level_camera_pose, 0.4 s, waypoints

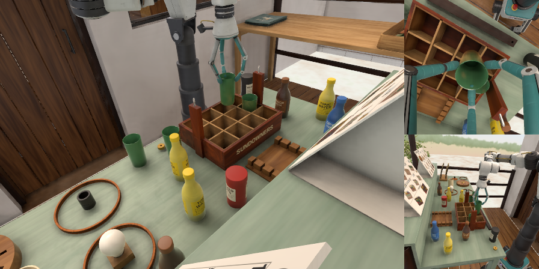R 56 363 811, 0 100 0, 76 0 65, 50, tips 0 -31 199, 27 16 199, -28 16 199. Base. Camera 566, -6 60 80, 100 9 0
R514591453500600500576500565050t500500500i500500500m500500500 B500500500

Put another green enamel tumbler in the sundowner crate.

R521593440500600500575500566036t500518496i476486492m525483491
